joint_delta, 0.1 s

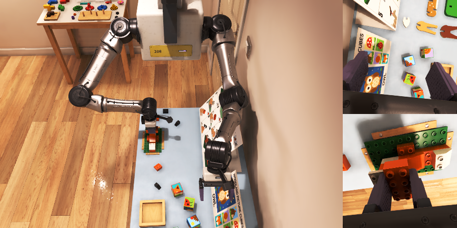R joints 54 36 -95 122 51 -84 -1, 326 -110 90, 0 0 -100, 100 1 0, 30. L joints 68 9 -40 50 28 -74 23, 794 161 306, 57 0 -82, 0 -100 0, 94. Torso joints 396. Base. Camera 1211 20 1285, -64 -2 -77, 0 100 -2

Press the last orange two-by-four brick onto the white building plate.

R500499500500500499500513 B500500500
